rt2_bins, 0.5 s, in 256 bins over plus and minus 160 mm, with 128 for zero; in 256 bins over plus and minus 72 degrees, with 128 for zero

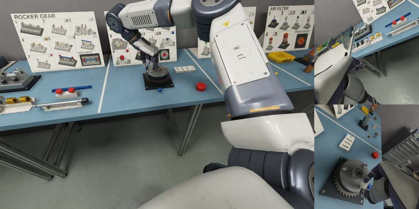R 591 -282 97, 1 0 -100, -52 -85 0, 8, tips 14 30 124, 16 62 125, 7 45 63, -10 43 56, -22 41 52. L 400 400 164, 0 0 -100, -100 0 0, 96, tips 15 12 123, 21 -106 124, 4 -106 125, -13 -107 122, -28 -104 102. Base. Head -31 46. Camera 120 -41 384, 60 -35 -72, -51 -86 0

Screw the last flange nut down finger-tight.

0 122 110 141 128 128 195 222 129 129 128 128 128 128 128 127 135 128 126 134 129 126 131 128 128 128 128 128 128 0 128 128 128 128 128 128 128 128 128 128 128 128 128 128 128 128 128 128 128 128
